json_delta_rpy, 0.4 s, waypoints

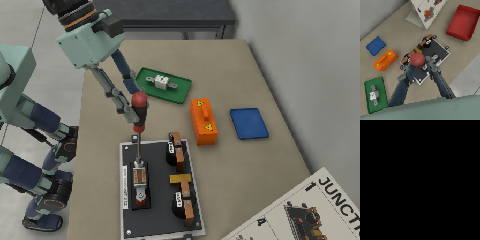R 501 -243 249, 48 -26 -84, -39 -92 6, 33. Camera 555 -621 674, 7 63 -77, 100 0 9

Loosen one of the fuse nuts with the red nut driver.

{"arm": {"position": {"x": 0.3, "y": 0.9, "z": -1.0}, "rotation": {"roll": -0.2, "pitch": -0.1, "yaw": -7.4}, "grip": 0.00}}
